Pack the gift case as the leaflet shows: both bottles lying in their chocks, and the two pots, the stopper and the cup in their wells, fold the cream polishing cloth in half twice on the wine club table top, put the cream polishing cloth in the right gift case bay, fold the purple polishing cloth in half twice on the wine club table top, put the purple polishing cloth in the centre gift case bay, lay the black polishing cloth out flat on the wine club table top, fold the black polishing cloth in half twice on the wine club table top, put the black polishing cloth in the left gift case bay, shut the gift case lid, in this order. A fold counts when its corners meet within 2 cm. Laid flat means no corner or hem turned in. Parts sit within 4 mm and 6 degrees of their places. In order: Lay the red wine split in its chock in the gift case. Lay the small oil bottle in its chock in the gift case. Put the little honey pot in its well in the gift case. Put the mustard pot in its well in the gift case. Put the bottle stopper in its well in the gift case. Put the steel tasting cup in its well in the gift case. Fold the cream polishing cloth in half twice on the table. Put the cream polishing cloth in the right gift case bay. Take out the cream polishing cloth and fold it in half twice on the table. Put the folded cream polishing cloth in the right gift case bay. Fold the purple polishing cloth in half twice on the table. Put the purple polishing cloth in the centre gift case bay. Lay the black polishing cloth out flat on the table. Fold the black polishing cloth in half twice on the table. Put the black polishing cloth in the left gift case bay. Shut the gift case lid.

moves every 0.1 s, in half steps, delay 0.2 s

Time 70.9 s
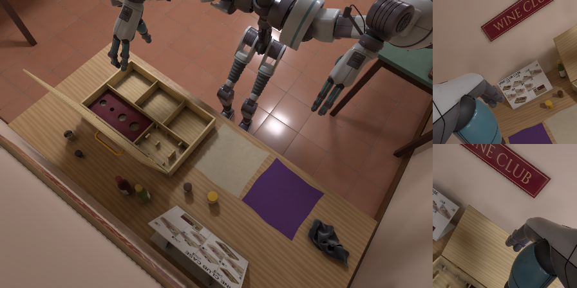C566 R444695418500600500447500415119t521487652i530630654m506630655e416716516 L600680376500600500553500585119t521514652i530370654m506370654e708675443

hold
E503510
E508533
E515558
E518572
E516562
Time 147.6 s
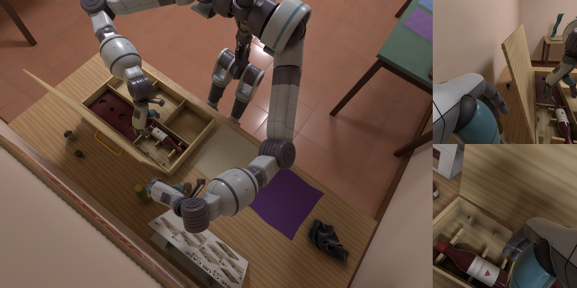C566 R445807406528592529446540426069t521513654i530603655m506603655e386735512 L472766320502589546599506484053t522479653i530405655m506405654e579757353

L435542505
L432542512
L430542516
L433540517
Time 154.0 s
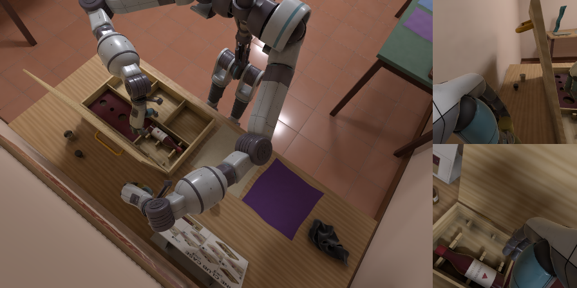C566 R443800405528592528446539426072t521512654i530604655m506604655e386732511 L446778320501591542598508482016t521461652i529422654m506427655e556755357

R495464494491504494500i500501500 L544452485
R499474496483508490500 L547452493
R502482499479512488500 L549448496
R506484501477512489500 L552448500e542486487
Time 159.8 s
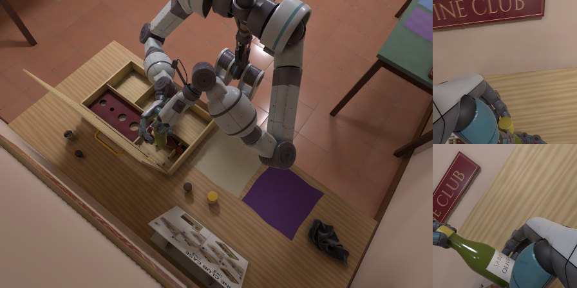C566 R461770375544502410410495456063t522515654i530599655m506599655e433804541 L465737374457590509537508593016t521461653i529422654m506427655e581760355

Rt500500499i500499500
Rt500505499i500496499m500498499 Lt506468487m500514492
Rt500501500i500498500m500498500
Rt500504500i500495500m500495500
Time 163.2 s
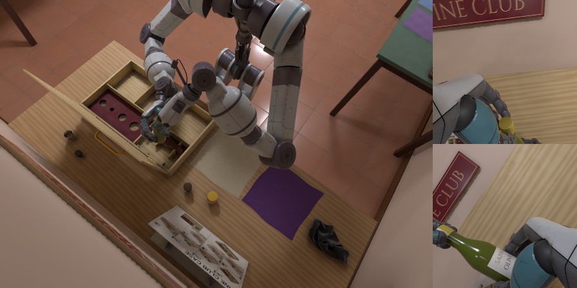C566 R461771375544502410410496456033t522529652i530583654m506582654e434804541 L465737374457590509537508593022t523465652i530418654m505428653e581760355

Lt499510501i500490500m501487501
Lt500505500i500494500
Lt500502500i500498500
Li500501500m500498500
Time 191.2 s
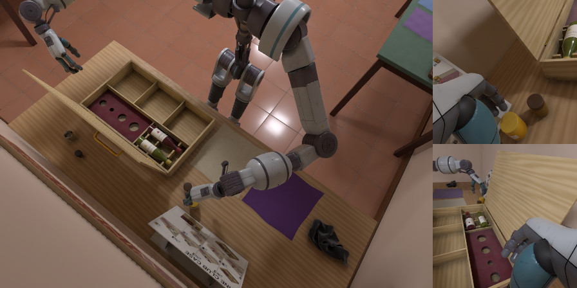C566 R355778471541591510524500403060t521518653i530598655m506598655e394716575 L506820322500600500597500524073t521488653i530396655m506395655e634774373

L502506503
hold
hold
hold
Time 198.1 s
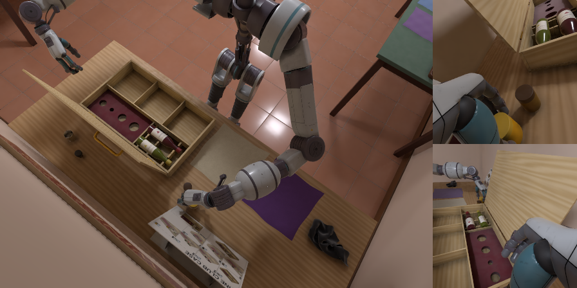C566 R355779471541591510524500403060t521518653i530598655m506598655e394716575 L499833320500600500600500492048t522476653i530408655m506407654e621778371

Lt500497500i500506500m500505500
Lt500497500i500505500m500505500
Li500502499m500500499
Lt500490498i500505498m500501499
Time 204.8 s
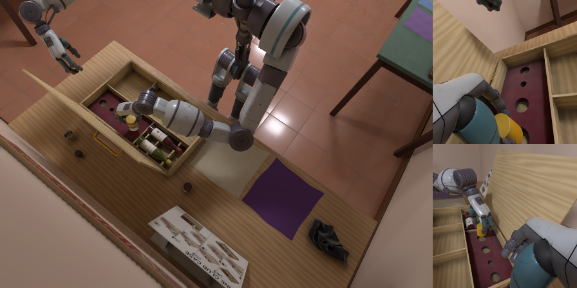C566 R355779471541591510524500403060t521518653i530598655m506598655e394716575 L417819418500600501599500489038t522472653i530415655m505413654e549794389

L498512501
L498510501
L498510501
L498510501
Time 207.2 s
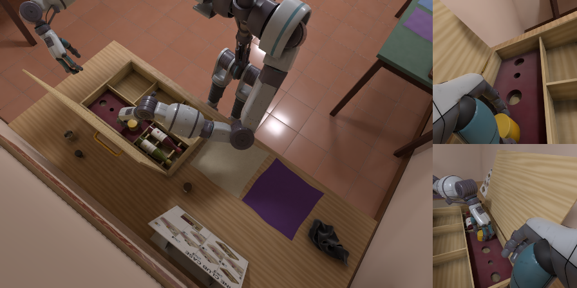C566 R356779471541590510524500403060t521518653i530598655m506598655e394716575 L416831419500600501599500489038t522472653i530416655m506413654e551798393

hold
L500500500t501487497i499508498m500504499
Lt500496500i500503500m500501500
Lt500501500i500499500m500499500
hold
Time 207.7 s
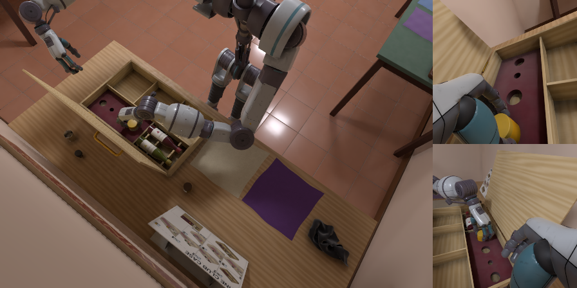C566 R355779471541591510524500403060t521518653i530598655m506598655e394716575 L416831419500600500599500489038t522472653i530415655m506413654e551798393

Li500499500m500499500
Lt500501500i500499500m500499500
Lt500503500i500497500m500497500
Lt500507500i500490500m500493500
Lt500508500i500489500m500491500
Lt500505500m500494500
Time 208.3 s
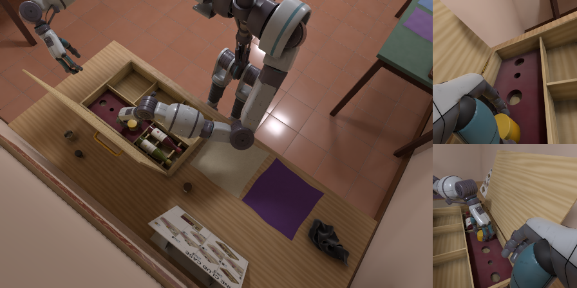C566 R355779471541591510524500403060t521518653i530598655m506598655e394716575 L416831419500600500599500489044t522475653i530413655m506410654e551798393

hold
hold
hold
hold
L500484500
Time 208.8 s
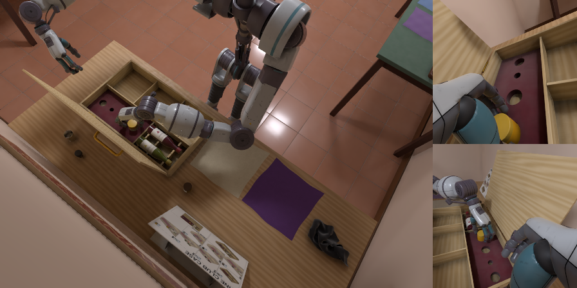C566 R355779471541591510524500403060t521518653i530598655m506598655e394716575 L416831419500600500599500489060t521482653i530402655m506402655e551798393

L500468500
L500458500
L501460502
L498460501
L498462501
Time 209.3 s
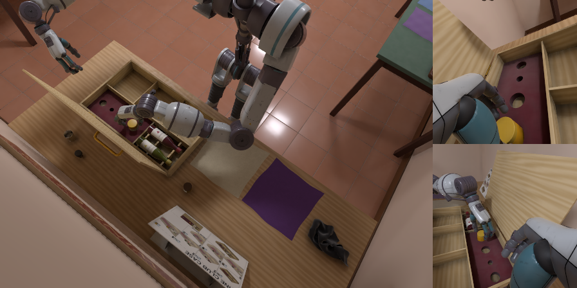C566 R355779471541591510524500403060t521518653i530598655m506598655e394716575 L416826419500600500599500489060t521482653i530402655m506402655e550797391

L498476501
hold
hold
L514482492m500499500
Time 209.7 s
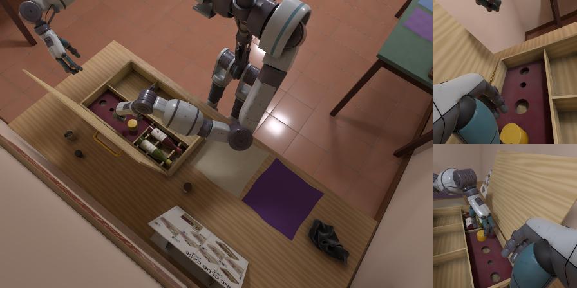C566 R355779471541591510524500403060t521518653i530598655m506598655e394716575 L416818419500600500599500489060t521482653i530402655m506402655e549795390

L528460484
L540442473t500502500i500498500m500498500
L549438469t500501500i500499500m500499500
L557444459500498500500t500502500i500498500m500498500
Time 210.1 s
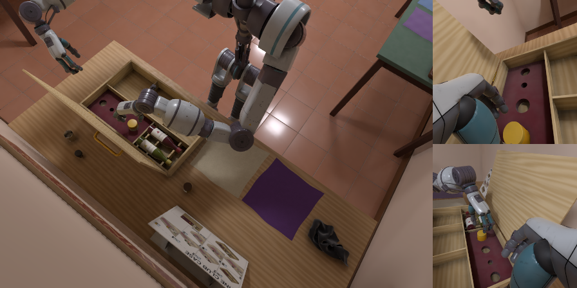C566 R355779471541591510524500403060t521518653i530598655m506598655e394716575 L419815418500600500599500489060t521482653i530402655m506402655e550794388

L562460450500496497500
R500500500 L566480445500494497500
L569490442502492499500
L573498440502490499500
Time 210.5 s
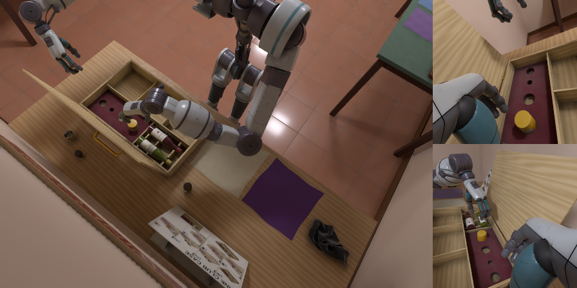C566 R355779471541591510524500403060t521518653i530598655m506598655e394716575 L430804410500600500600500490064t521484653i530400655m506400655e559791381

L574498439499490498500
L574500442499492498500
L572502443500492500500
L570500439500490500500
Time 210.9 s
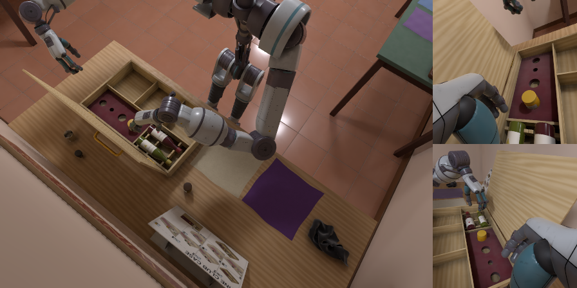C566 R355779471541591510524500403060t521518653i530598655m506598655e394716575 L445802397500600500600500497064t521484653i530400655m506400654e574790377

L568498441500490497500
L570496439500492497500
L570496437500492500500t500501500i500499500m500499500
L571498438500492500500
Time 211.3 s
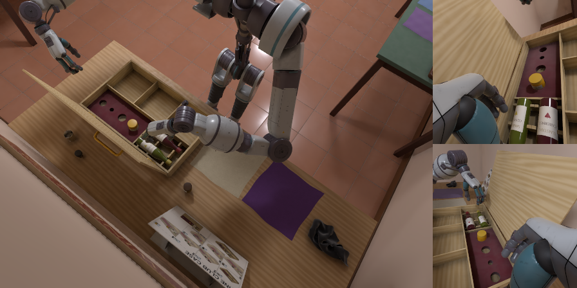C566 R355779471541591510524500403060t521518653i530598655m506598655e394716575 L459802386500600500600500503064t521484653i530400655m506400654e591788374

L573500440500490500500
L571498438499490498500
L569502438500492497500
L561504434500492500500
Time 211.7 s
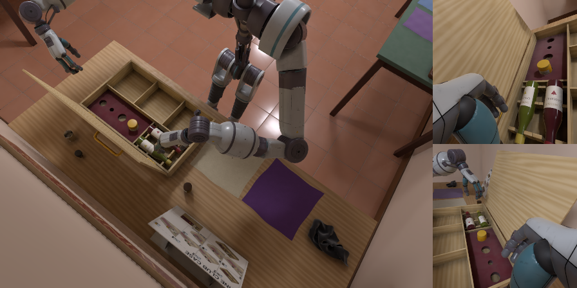C566 R355779471541591510524500403060t521518653i530598655m506598655e394716575 L474801373499600500600501509066t521485653i530399655m506399654e607784372

L550514429500494500500
L534524424
L520530419
L511538420
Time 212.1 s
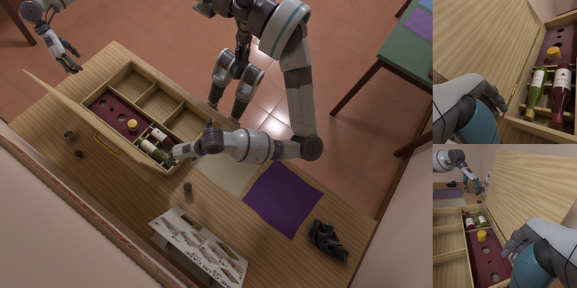C566 R355779471541591510524500403060t521518653i530598655m506598655e394716575 L487803359500600500599500514066t521485653i530399655m506399654e621779372

L509544424
L508554443
L506564461
L503558480
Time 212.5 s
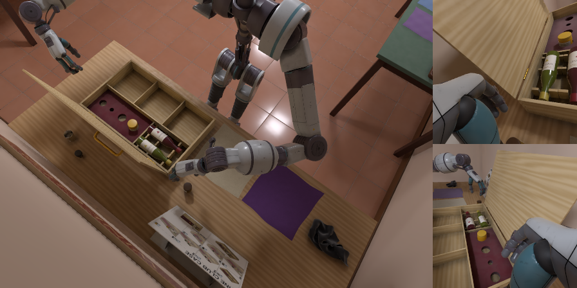C566 R355779471541591510524500403060t521518653i530598655m506598655e394716575 L490810343500600500599500514066t521485653i530399655m506399654e623777372

L501544492
L499522498
hold
hold
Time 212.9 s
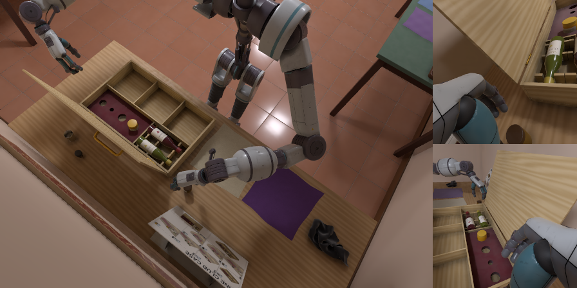C566 R355779471541591510524500403060t521518653i530598655m506598655e394716575 L491821337500600500599500515066t521485653i530399655m506399654e623780373

L501500502
hold
L501504502
L501508502
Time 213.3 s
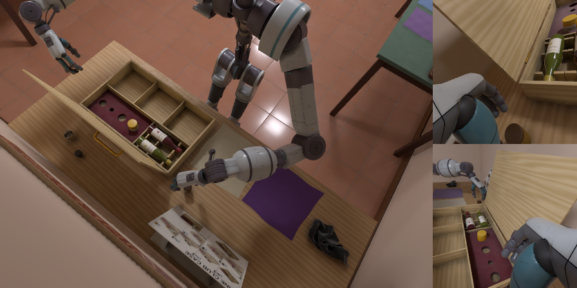C566 R355779471541591510524500403060t521518653i530598655m506598655e394716575 L491822338500600500599500515066t521485653i530399655m506399654e624780374

L500512503
L500512503500498500500
L500512503
L501512502
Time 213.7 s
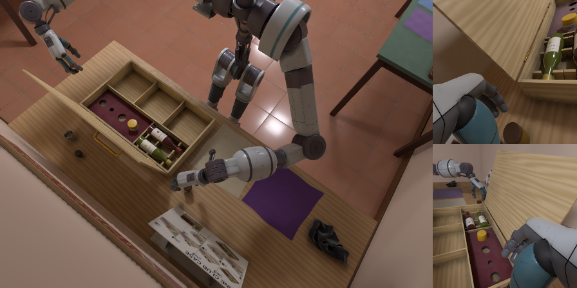C566 R355779471541591510524500403060t521518653i530598655m506598655e394716575 L491823338500600500599500515066t521485653i530399655m506399654e624781374

L500512500
L500512500
L500512500
L500512500
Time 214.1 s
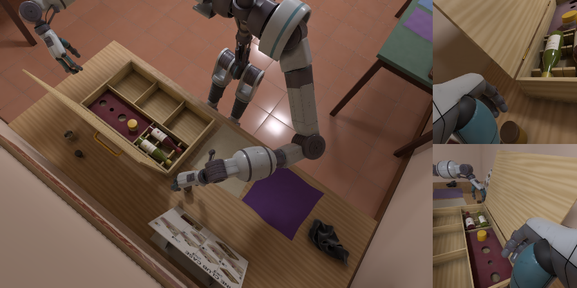C566 R355779471541591510524500403060t521518653i530598655m506598655e394716575 L491826338500600500599500515066t521485653i530399655m506399654e624781375

L500512500
L500512500
L500512500
L501512502t500499500i500501500m500501500
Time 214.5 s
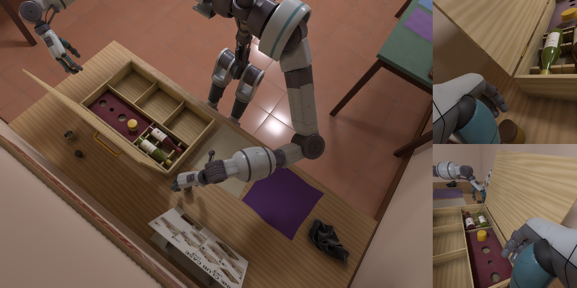C566 R355779471541591510524500403060t521518653i530598655m506598655e394716575 L491828338500600500599500515066t521485653i530399655m506399654e624782376

L501512502
L500512503
L500512503
L500512503
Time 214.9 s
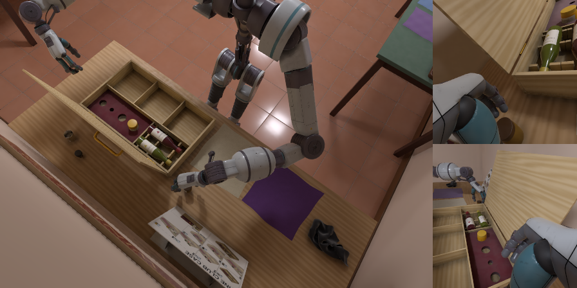C566 R355779471541591510524500403060t521518653i530598655m506598655e394716575 L491831338500600500599500515065t521484653i530400655m506399654e624783376

L500510503
L500508503
hold
L500502500
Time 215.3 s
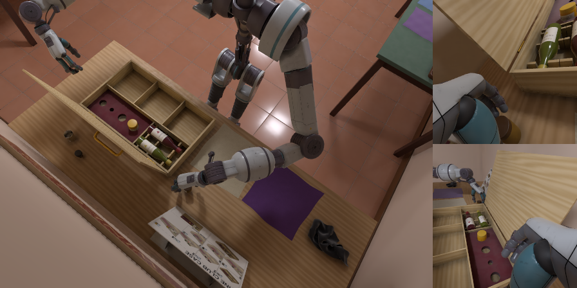C566 R355779471541591510524500403060t521518653i530598655m506598655e394716575 L491833339500600500599500515064t521484653i530400655m506400654e624784377

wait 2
Lt500498500i500502500m500502500
Lt500495500i500505500m500505500
Li500505500m500505500
Lt500496500i500505500m500505500
Lt500496500i500505500m500505500
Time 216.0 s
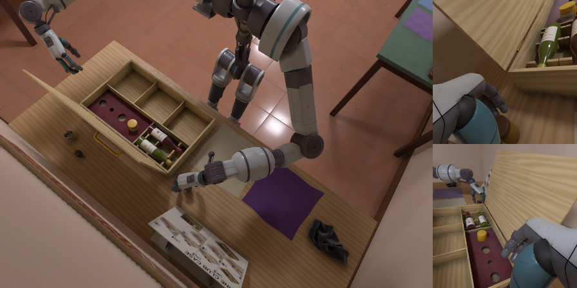C566 R355779471541591510524500403060t521518653i530598655m506598655e394716575 L491834339500600500599500515061t521483653i530402655m506401655e624784377

Lt500496500
Lt500501500i500501500m500501500
Lt500496499i500504499m500502499
Lt500499500i500503500m500502500
